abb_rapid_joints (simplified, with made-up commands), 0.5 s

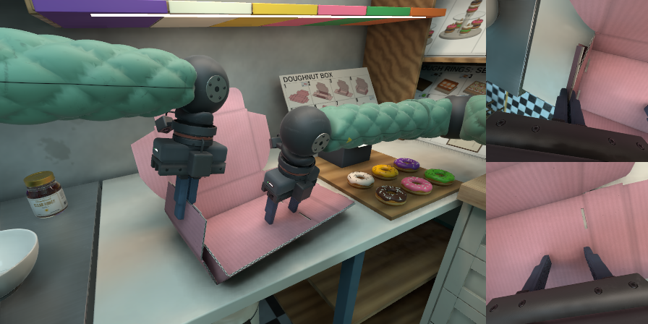R joints 78 39 -82 129 -113 95 -95, 613 -55 17, 26 1 -96, 4 -100 0, 60. L joints 108 42 -104 123 97 -97 81, 616 161 106, -2 27 -96, 4 -96 -28, 2. Torso joints 570. Base. Camera 245 258 354, 79 -47 -40, -53 -85 -4
T_ROB_R: MoveAbsJ [77.8,39.0,-81.8,129.0,-112.9,95.0,-95.2], v10, fine, tool0;
T_ROB_R: g_MoveTo 60.2;
T_ROB_L: MoveAbsJ [107.6,42.2,-104.2,122.9,97.5,-97.1,81.0], v10, fine, tool0;
T_ROB_L: g_MoveTo 2.2;
Set_torso [570.1];
Set_base [0.0,0.0,0.0];

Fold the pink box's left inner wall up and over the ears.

T_ROB_R: MoveAbsJ [77.0,39.0,-82.7,128.7,-113.9,94.5,-95.0], v20, fine, tool0;
T_ROB_R: g_MoveTo 60.4;
T_ROB_L: MoveAbsJ [108.0,38.1,-104.5,121.7,97.8,-99.6,83.2], v50, fine, tool0;
T_ROB_L: g_MoveTo 0.1;
Set_torso [568.7];
